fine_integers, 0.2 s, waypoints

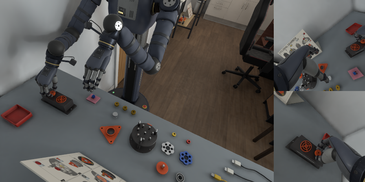R 626 -125 71, -1 -3 -100, 100 7 -1, 17, tips 11 32 126, 23 65 125, 5 63 126, -10 40 61, -21 39 55. L 576 113 243, 0 0 -100, -100 0 0, 96, tips 15 12 123, 21 -106 124, 4 -106 125, -13 -107 122, -28 -104 102. Base. Camera 958 430 675, -67 -23 -70, -44 89 13
62585,-12539,7102,21377,22837,-434,1652,1124,3233,12581,2341,6464,12470,523,6305,12568,-951,4035,6087,-2112,3944,5531,57649,11276,24312,-22190,22192,10,9600,1503,1198,12309,2111,-10565,12424,402,-10619,12530,-1256,-10691,12154,-2816,-10436,10223,0,0,0

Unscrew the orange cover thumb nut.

63008,-11767,7081,20564,23647,-157,71,1543,5959,11619,2255,5890,12304,574,5248,12141,-950,4084,5764,-2088,4043,5207,57871,11545,24157,-22214,22221,5,9600,1501,1197,12309,2112,-10565,12424,402,-10619,12530,-1256,-10691,12154,-2816,-10436,10223,2,0,-15
